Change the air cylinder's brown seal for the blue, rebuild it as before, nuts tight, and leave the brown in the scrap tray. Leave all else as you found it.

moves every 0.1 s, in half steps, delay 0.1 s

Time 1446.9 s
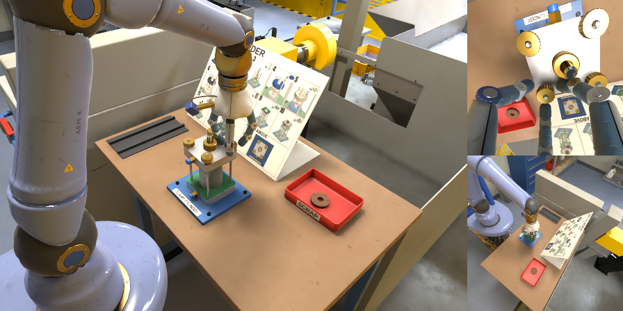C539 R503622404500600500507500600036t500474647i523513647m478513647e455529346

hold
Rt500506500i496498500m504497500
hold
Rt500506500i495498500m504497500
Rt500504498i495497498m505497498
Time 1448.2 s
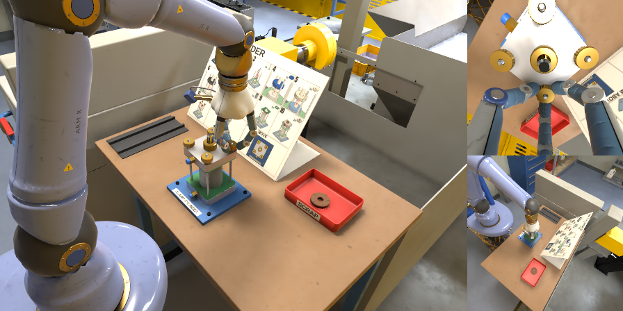C539 R502622404500600500573500569020t500482646i517509646m484509645e454529346

R500498500500568500500t500513494i483492491m515491492
R500498500500532500500t500512494i484493492m514492492
Rt500511495i485493493m513493493
Rt500509496i488495494m511494495
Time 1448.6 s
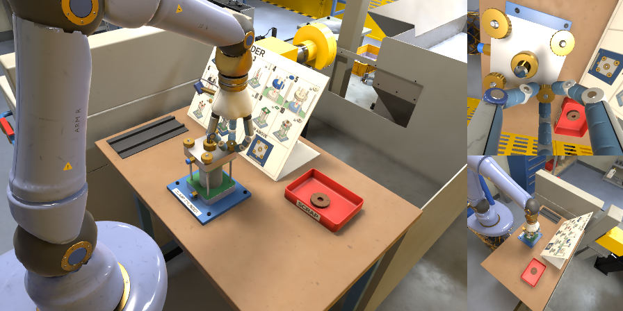C539 R502622404500600500590500543021t500482646i517509646m484509646e454529347

Rt500507497i490496496m508496496
Rt500504499i495498498m504498498
Rt500501500i500499500m501500500
Rt500499500i501500500m500500499
Ri501501500m499500500
Rt500498499i501501499m499501499
Rt500498499i502501499m498501499
Rt500495500i504502500m496503500
Ri503502501
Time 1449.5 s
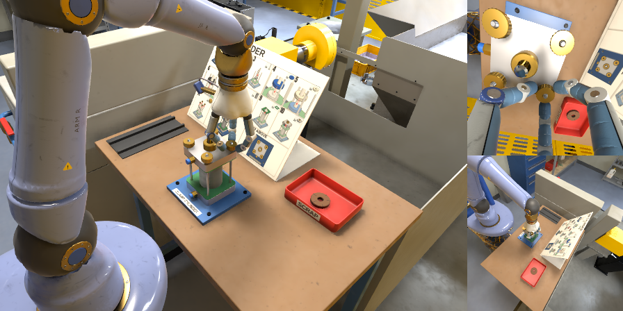C539 R502622404500600500590500543029t500478646i520511646m481511645e454529347

Rt500496501i502502501
Rm499501501
R500498500500480500500t500499500m499501501
R500498500500444500500
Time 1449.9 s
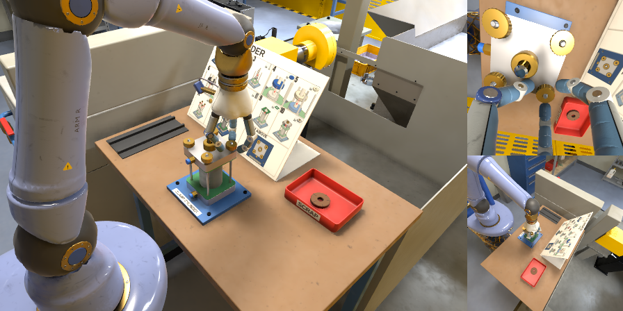C539 R502622404500600500587500549035t500474647i522513647m478513646e454529347

R500500500500418500500
R500502500500406500500
R500500500500406500500
R500498500500410500500
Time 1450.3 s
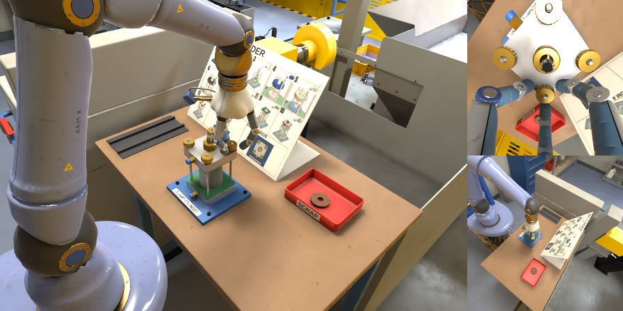C539 R502622404500600500538500592036t500474646i522513647m478513647e455529346

R500498500500430500500
R500500498500468500500
R500500500
R500500500500500500500
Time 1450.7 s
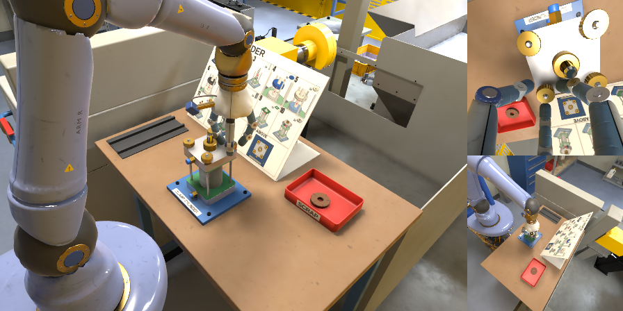C539 R502622404500600500508500600036t500474646i522513647m478513647e455529346

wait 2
Rt500505500i496498500m504497500
hold
Rt500505500i496497500m504497500
Rt500504499i495497498m505497498
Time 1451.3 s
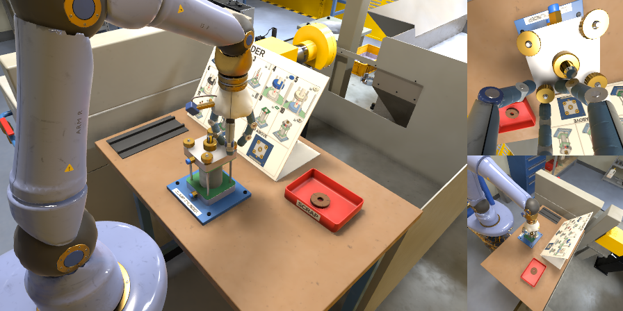C539 R502622404500600500508500600028t500478646i519511647m481511647e455529346

Rt500515494i481489490m519489490
Rt500502500i496498499m504498499
Rt500508497i489494495m511494495
R500498500t500514493i481489489m518490490
R500498500500520500500i482489489
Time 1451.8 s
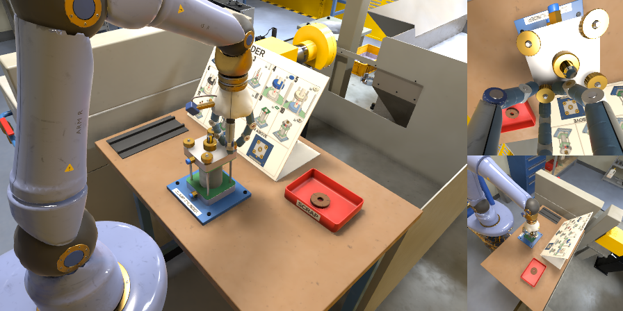C539 R502622404500600500508500600022t500481646i516510646m484509646e455529346

R500498500500558500500t500510495i487492493m513493493
R500498500500584500500t500508497i489493495m510494495
R500498498500594500500
R500498498500594500500t500509496i487493493m511493494
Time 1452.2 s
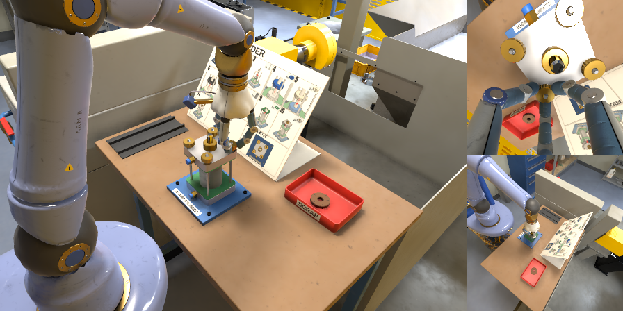C539 R503622404500600500552500585021t500481646i517509646m484509646e454529346

R500498498500590500500
R500498500500568500500t500508496i488494494m509493495
R500498500500532500500i489494494m508494495
Rt500507497i490494495m508494496
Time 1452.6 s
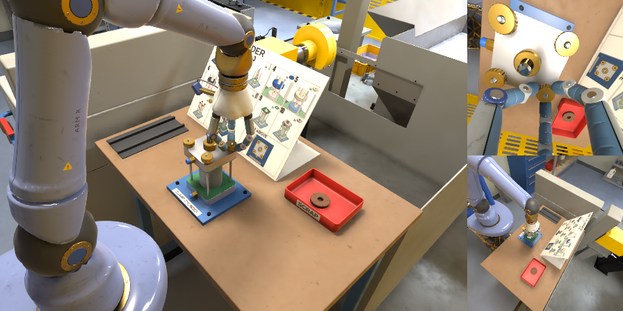C539 R503622404500600500590500544021t500481646i517509646m484509646e454529347

Rt500508496i488494494m509494495
Rt500510495i487493493m511493494
hold
Rt500511495i485492492m513492493
R500496498t500512494i484491491m514491492
Ri483490491
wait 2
Rt500506498i491495496m507495497
Rt500500501i499500500m501500500
Rt500499500i501500500m499500500
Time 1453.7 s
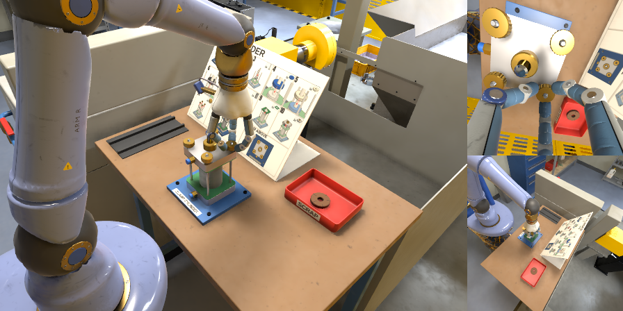C539 R503622404500600500590500543022t500481646i517509646m484509646e454529347

Rt500499499i501501499m499501499
Rt500498499i501501499m498501499
Rt500497500i502501500m498501500
Rt500497500i503502500m497502500
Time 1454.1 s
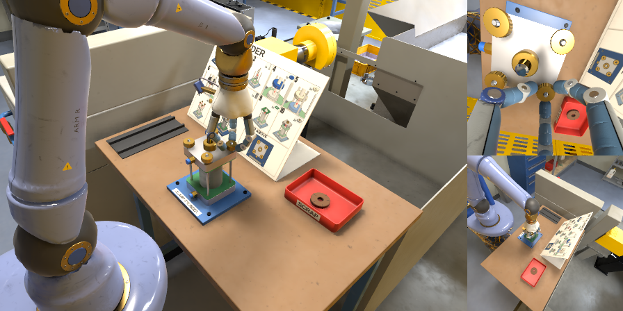C539 R503621404500600500590500543026t500479646i519511646m483510645e454528347

Rm497502500
Rt500498500m497502500
Rm497501501
R500500500500480500500t500498500m498501501
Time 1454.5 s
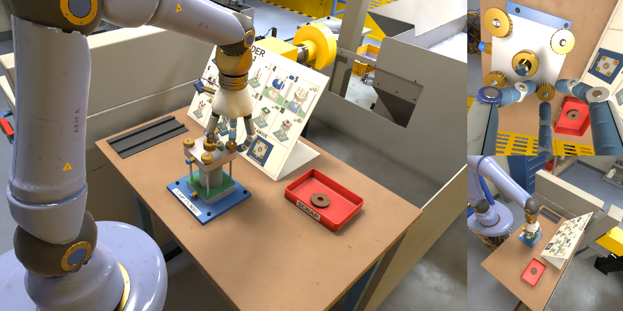C539 R503621404500600500590500543033t500476646i522512646m479512646e454529347

R500500500500444500500
R500500500500418500500
R500500502500408500500
R500500502500406500500
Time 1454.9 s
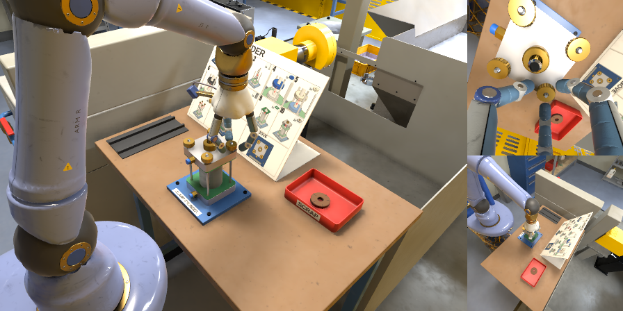C539 R503621404500600500562500579035t500474646i522513646m478513646e454529346

R500500500500408500500
R498500500500430500500
R500500500500468500500
hold
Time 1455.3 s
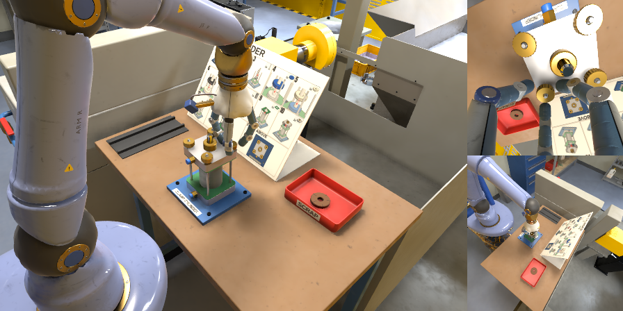C539 R502621404500600500508500600035t500474646i522513646m478513646e455529346

hold
hold
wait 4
R500500500t500504500i496498500m504498500
hold
